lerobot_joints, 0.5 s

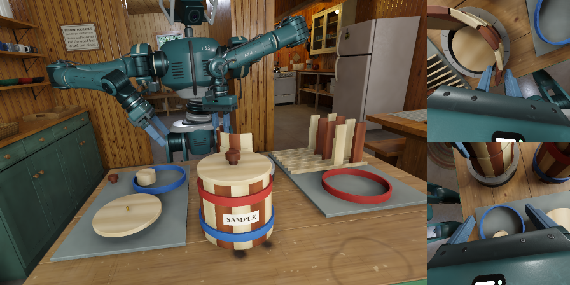R joints 86 53 -94 107 -72 58 137, 441 -118 171, 0 55 -84, 100 1 0, 110. L joints 104 26 -112 111 97 -72 43, 394 72 155, 0 0 -100, -62 -79 -1, 28. Torso joints 479. Base. Camera 1155 -17 372, -95 7 -32, 10 99 -8
{"right_j1.pos": 85.9, "right_j2.pos": 52.7, "right_j3.pos": -93.9, "right_j4.pos": 106.9, "right_j5.pos": -72.3, "right_j6.pos": 58.1, "right_j7.pos": 136.8, "right_grip.pos": 100, "left_j1.pos": 104.1, "left_j2.pos": 26.3, "left_j3.pos": -111.7, "left_j4.pos": 110.8, "left_j5.pos": 96.6, "left_j6.pos": -71.6, "left_j7.pos": 42.8, "left_grip.pos": 25, "t1.pos": 479.1, "forward.pos": 0.0, "left.pos": 0.0, "turn_left.pos": 0.0}

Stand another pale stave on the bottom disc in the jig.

{"right_j1.pos": 85.9, "right_j2.pos": 52.7, "right_j3.pos": -93.9, "right_j4.pos": 106.9, "right_j5.pos": -72.3, "right_j6.pos": 58.1, "right_j7.pos": 136.8, "right_grip.pos": 100, "left_j1.pos": 105.6, "left_j2.pos": 26.8, "left_j3.pos": -110.3, "left_j4.pos": 111.1, "left_j5.pos": 98.5, "left_j6.pos": -73.3, "left_j7.pos": 42.3, "left_grip.pos": 25, "t1.pos": 479.2, "forward.pos": 0.0, "left.pos": -0.2, "turn_left.pos": 0.0}
